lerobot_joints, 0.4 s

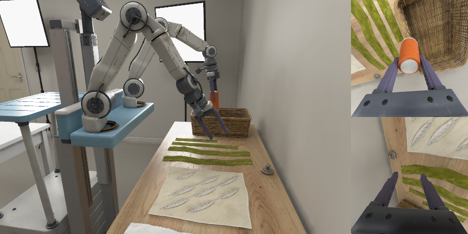R joints -14 21 128 -54 -2 -17, 726 -66 1050, 51 15 -85, -86 12 -49, 58. L joints 20 20 101 6 51 -37, 707 314 1129, 15 -4 -99, 24 97 0, 50. Torso joints 794. Camera 714 -944 1374, -18 94 -28, 98 18 -1
{"right_j1.pos": -14.1, "right_j2.pos": 21.3, "right_j3.pos": 127.7, "right_j4.pos": -53.7, "right_j5.pos": -1.8, "right_j6.pos": -16.9, "right_grip.pos": 72, "left_j1.pos": 19.5, "left_j2.pos": 19.9, "left_j3.pos": 101.4, "left_j4.pos": 6.3, "left_j5.pos": 51.1, "left_j6.pos": -37.1, "left_grip.pos": 63, "t1.pos": 793.7}

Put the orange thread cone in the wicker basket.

{"right_j1.pos": -11.9, "right_j2.pos": 27.9, "right_j3.pos": 118.3, "right_j4.pos": -30.3, "right_j5.pos": 12.0, "right_j6.pos": -46.4, "right_grip.pos": 67, "left_j1.pos": 24.9, "left_j2.pos": 22.6, "left_j3.pos": 97.1, "left_j4.pos": 4.0, "left_j5.pos": 51.6, "left_j6.pos": -24.9, "left_grip.pos": 50, "t1.pos": 793.7}
